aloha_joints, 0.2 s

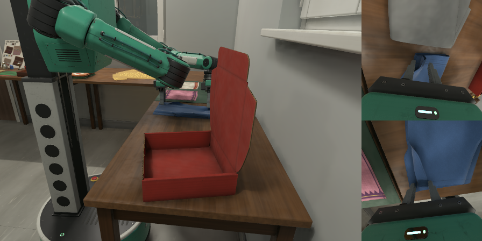R joints 64 -8 -97 93 -117 89 -70, 356 193 28, 0 0 -100, -10 -99 0, 34. L joints 53 33 -66 91 74 -78 44, 596 109 36, -3 -34 -94, -10 -93 34, 34. Torso joints 650. Base. Camera 458 -975 404, 0 92 -39, 100 1 2
[0.933, 0.584, -1.157, 1.592, 1.295, -1.354, 0.761, 0.31, 1.114, -0.147, -1.695, 1.630, -2.034, 1.550, -1.227, 0.31, 0.650, 0.000, 0.000, 0.000]

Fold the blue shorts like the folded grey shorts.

[0.930, 0.602, -1.151, 1.593, 1.305, -1.355, 0.741, 0.31, 1.118, -0.176, -1.705, 1.607, -2.052, 1.551, -1.215, 0.31, 0.650, 0.000, 0.000, 0.000]
